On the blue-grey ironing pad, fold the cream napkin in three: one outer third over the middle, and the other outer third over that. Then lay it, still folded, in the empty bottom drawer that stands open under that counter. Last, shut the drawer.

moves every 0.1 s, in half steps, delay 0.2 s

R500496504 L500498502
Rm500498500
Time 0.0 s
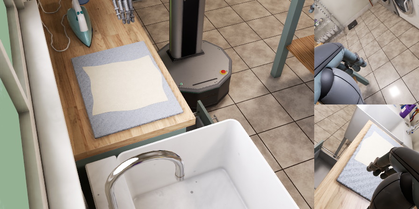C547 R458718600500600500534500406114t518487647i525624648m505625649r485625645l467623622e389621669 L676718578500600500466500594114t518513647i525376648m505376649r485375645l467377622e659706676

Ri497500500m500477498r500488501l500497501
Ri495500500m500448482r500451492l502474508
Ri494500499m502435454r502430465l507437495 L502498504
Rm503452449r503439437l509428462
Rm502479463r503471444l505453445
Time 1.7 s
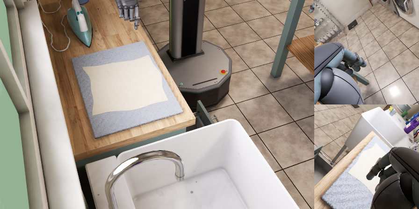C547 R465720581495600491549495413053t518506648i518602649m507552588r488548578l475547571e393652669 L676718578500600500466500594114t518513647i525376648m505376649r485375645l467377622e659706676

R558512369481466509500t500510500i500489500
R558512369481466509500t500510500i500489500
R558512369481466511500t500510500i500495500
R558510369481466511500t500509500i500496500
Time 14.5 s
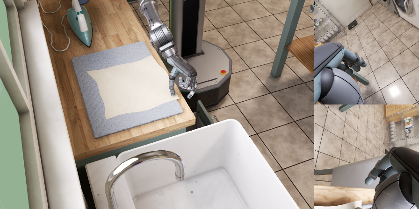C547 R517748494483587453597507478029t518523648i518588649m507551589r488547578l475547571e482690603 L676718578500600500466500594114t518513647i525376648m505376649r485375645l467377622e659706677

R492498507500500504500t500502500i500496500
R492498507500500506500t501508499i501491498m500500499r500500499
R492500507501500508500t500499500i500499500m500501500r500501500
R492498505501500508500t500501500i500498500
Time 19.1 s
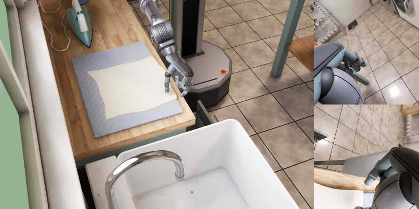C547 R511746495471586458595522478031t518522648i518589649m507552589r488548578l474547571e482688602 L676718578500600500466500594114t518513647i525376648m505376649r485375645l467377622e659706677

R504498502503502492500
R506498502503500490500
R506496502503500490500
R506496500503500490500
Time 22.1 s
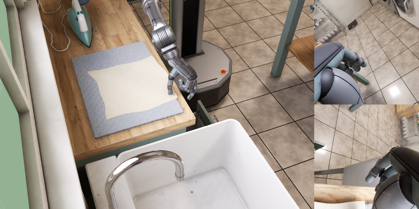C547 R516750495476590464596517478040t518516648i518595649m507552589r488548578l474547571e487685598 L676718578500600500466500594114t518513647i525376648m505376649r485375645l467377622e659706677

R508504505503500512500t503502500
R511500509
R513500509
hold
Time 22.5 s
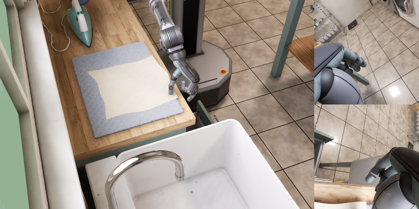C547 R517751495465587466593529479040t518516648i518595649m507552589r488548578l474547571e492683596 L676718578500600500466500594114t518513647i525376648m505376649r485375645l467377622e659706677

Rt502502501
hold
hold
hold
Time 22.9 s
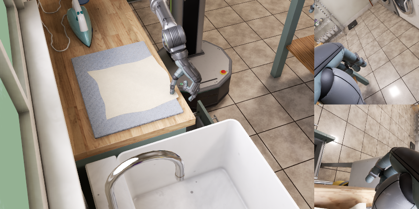C547 R518751496465587466593530479041t518515648i518595649m507552589r488548578l474547571e493683597 L676718578500600500466500594114t518513647i525376648m505376649r485375645l467377622e659706677

Rt502504500
R498496504
R494484506
R489470509500500496500t502504499
R475468514497500492500
R463474519497500488500t499499500
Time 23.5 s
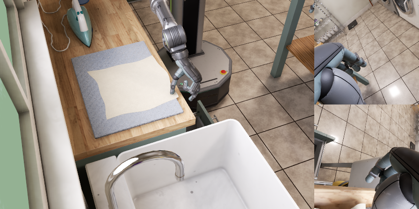C547 R518751496465587466593530479040t518516648i518595649m507552589r488548578l474547571e493683597 L676718578500600500466500594114t518513647i525376648m505376649r485375645l467377622e659706677

R456488523497500486500t498497500
R454496524497500488500
R459500521t499498500
R467502519
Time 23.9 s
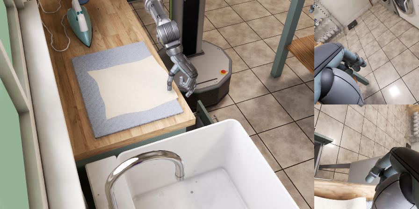C547 R514747498469588465594525479039t519517648i518595649m507552589r488548578l474547571e486687600 L676718578500600500466500594114t518513647i525376648m505376649r485375645l467377622e659706677

R479502514500500498500
hold
hold
hold
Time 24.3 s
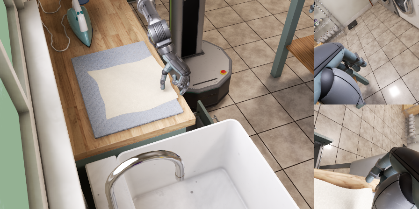C547 R508748500472589464595521478041t518515648i518595649m507552589r488548578l474547571e479689603 L676718578500600500466500594114t518513647i525376648m505376649r485375645l467377622e659706677

hold
R494496500
R488498501
R484498501
R484498503500500502500
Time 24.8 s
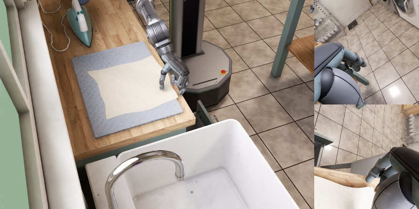C547 R507748501472589465595521478041t518515648i518595649m507552589r488548578l474547571e478690603 L676718578500600500466500594114t518513647i525376648m505376649r485375645l467377622e659706677

R488492503503500512500
R496486502506500524500
R504480500507500534500
R506478500509502539500
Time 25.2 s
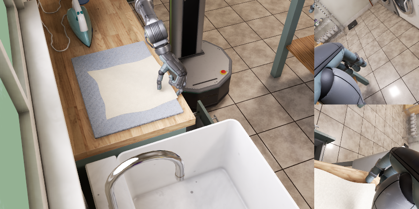C547 R505748500470589465595524479041t518515648i518595649m507552589r488548578l474547571e478689603 L676718578500600500466500594114t518513647i525376648m505376649r485375645l467377622e659706677

R508476499509502539500
R508476499509502539500
R508476499509500539500
R508480499509500537500
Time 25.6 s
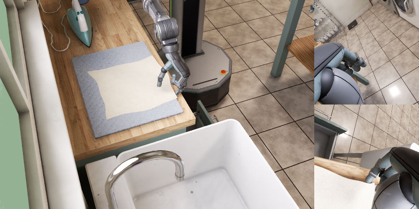C547 R505745500453583469588543480041t518515648i518596649m507552589r488548578l474547571e485686600 L676718578500600500466500594114t518513647i525376648m505376649r485375645l467377622e659706677

R506480498507500536500
R504482498506500532500
R500484498506500528500
R498486498506500526500
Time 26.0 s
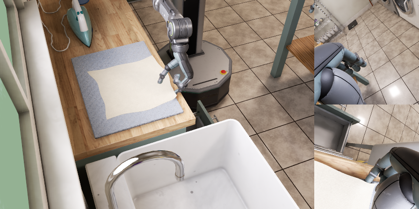C547 R505742499437573473578560482041t518515648i518596649m507552589r488548578l474547571e495682596 L676718578500600500466500594114t518513647i525376648m505376649r485375645l467377622e659706677

R496486498504500522500
R494488500503500518500
R494490502
hold
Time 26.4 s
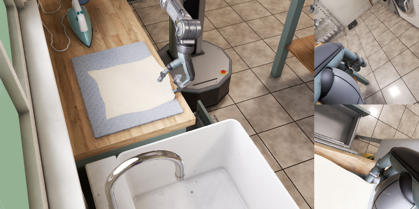C547 R504740498428565475569571484041t518515648i518596649m507552589r488548578l474547571e502677593 L676718578500600500466500594114t518513647i525376648m505376649r485375645l467377622e659706677

hold
hold
hold
R500502504497500490500t500504500i500497500
R500506504494500478500t500507500i500493500
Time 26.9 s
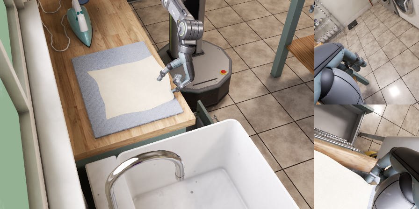C547 R503739498426562475567573485041t518515648i518596649m507552589r488548578l474547571e503676592 L676718578500600500466500594114t518513647i525376648m505376649r485375645l467377622e659706677

R498510506492500471500t500510500i500490500
R496510506491500467500t500511500i500489500
R496508504491500465500t500510500i500489500
R496508504491500465500t500510500i500490500
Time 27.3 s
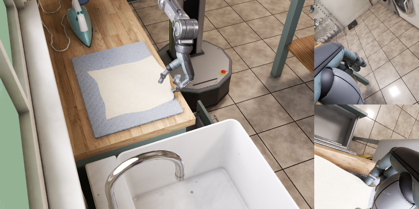C547 R504741498433569474574565483029t518523648i518588649m507552589r488548578l474547571e500678593 L676718578500600500466500594114t518513647i525376648m505376649r485375645l467377622e659706677

R498508502491500465500t500502500i500498500
R498508502491500465500t502514496i502486496m500500497r500500498l501500498
R498508502491500463500t500501500i499499500m499500500r500500501l501500500
R496506502491500463500m500500501r500500501
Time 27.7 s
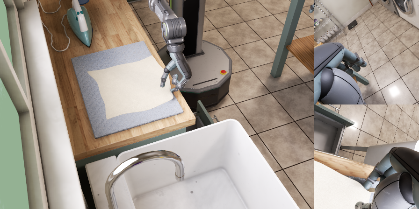C547 R504743498447579470585550480015t518532648i518579649m508552588r488548578l474547571e491683597 L676718578500600500466500594114t518513647i525376648m505376649r485375645l467377622e659706677

R496506504493500462500t500509498i501493498m500500499r500500499l500500499
R496504502491500467500t500498501i500502501m500500501r499500500l500500501
R498502502494500474500t500504499i500497499m499500500
R502502502t501511497i501489497m500500498r500501498l500500499
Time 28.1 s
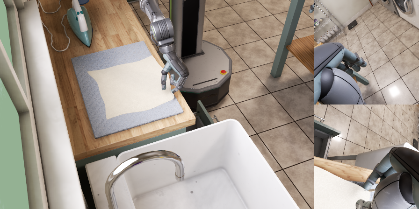C547 R505745498463587467593531478004t518540647i519571647m507552587r488548578l475547570e482685599 L676718578500600500466500594114t518513647i525376648m505376649r485375645l467377622e659706677

Rt499497501i499502501m500500501r500500501l500500501
Rm500500501
Rm500500502r500500502
Rt500496501
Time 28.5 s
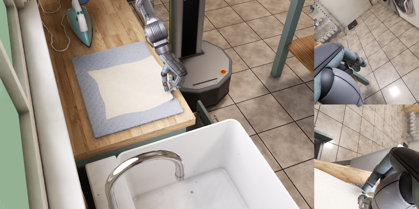C547 R505746498471589465595522478000t518542646i519569648m507552587r488548578l474547570e479686601 L676718578500600500466500594114t518513647i525376648m505376649r485375645l467377622e659706677

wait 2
R502498502500500496500t500506500i500497500
R504498502497500492500t500507500i500495500
R504500502497500490500t500507500
R506500504497500488500t500506500i500495500
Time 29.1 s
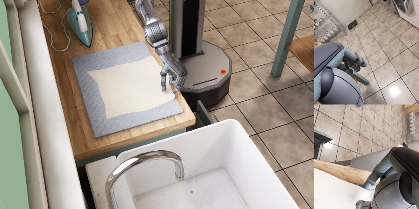C547 R505746498471589465595522478009t518536648i518574649m507552589r488548579l474547571e478686601 L676718578500600500466500594114t518513647i525376648m505376649r485375645l467377622e659706677

R506500504497500490500t500505500i501495500
R506498502497500492500t500505500i501495500
Rt500505500i501494500
Rt500506500i500495500
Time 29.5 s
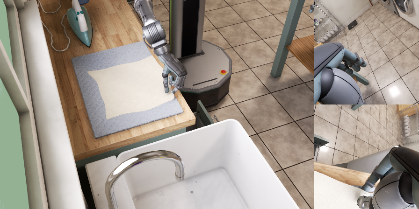C547 R506746498476590464596516477000t518544648i519568650m507552588r488548579l474547571e477687602 L676718578500600500466500594114t518513647i525376648m505376649r485375645l467377622e659706677

Rt500506499i501494499
Rt500508499i501492498
Rt500508498r500500499l501500499
Rt501515495i502485495m500500497r500500497l501500497
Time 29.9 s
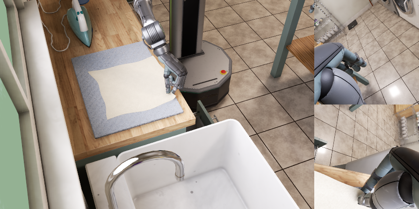C547 R507747497478590463596514477000t518547649i519565650m507552588r488548579l474547571e477687602 L676718578500600500466500594114t518513647i525376648m505376649r485375645l467377622e659706677

Rt502523491i504477491m500500496r500500496
Rt502524491i504476491l501500497
Rm500500496r500500496l501500497
Rm500500496
